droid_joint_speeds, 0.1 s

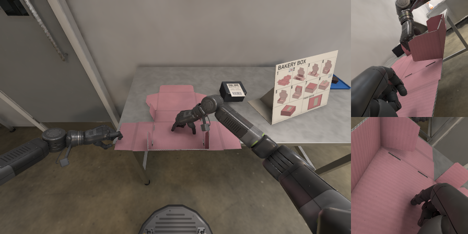R joints 46 22 -51 81 70 -69 -42, 486 -37 814, 1 1 -100, 17 99 1, 66, tips 15 -9 123, 15 100 125, 6 44 74, -10 41 66, -22 39 60. L joints 26 66 -50 88 146 -45 -99, 417 273 820, 19 -45 -87, -34 80 -49, 26, tips 16 -18 107, 16 -75 108, 6 -44 74, -10 -40 67, -22 -39 59. Torso joints 310. Base. Head 0 48. Camera 81 2 1398, 65 0 -76, 0 -100 0

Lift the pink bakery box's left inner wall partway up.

[0.00, 0.00, 0.00, 0.00, 0.00, 0.00, 0.00, 0.47, 0.000, 0.000, 0.000, 0.000, 0.000, 0.000, 0.000, 0.000, 0.000, 0.000, 0.000, 0.000, 0.000, 0.000, 0.000, -0.03, -0.20, -0.03, -0.21, -0.14, -0.07, -0.14, 0.73, 0.000, 0.000, 0.000, 0.000, 0.000, 0.000, 0.000, 0.000, 0.000, 0.000, 0.000, 0.000, 0.000, 0.000, 0.000, 0.000, 0.000, 0.000, 0.00, 0.00, 0.00]
